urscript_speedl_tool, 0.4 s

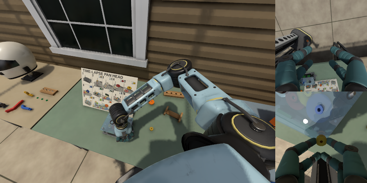R -67 584 181, 5 99 -11, 96 -2 29, 18, tips 19 -17 131, 19 18 132, -19 6 127, -19 -7 127. L -500 303 -155, 0 100 0, -91 0 42, 40, tips 19 28 131, 19 -28 131, -19 -28 131, -19 27 131. Base. Head -30 48. Camera 675, 0 74 67, 100 0 0

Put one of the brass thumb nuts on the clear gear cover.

speedl(in_tool([0.014, -0.033, -0.002, 0.25, -0.01, 2.00]), a=5) # right
rq_move(248) # right
set_thumb([-0.001, -0.002, 0.001]) # right
set_index([0.000, 0.000, 0.000]) # right
set_middle([0.000, 0.005, 0.003]) # right
set_ring([0.000, -0.003, 0.000]) # right
speedl(in_tool([0.000, 0.000, 0.000, 0.00, 0.00, 0.00]), a=5) # left
rq_move(163) # left
set_thumb([0.000, 0.000, 0.000]) # left
set_index([0.000, 0.000, 0.000]) # left
set_middle([0.000, 0.000, 0.000]) # left
set_ring([0.000, 0.000, 0.000]) # left
set_base([0.000, 0.000, 0.000])
set_head([0.00, 0.00])
